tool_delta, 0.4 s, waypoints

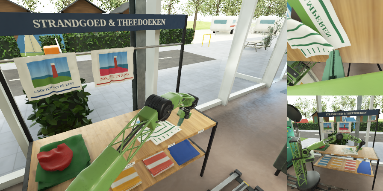R 291 800 998, -34 93 -16, 84 38 40, 2. Base. Camera 1633, 0 46 89, 100 0 0

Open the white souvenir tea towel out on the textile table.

R504525531500500500498 B500500500
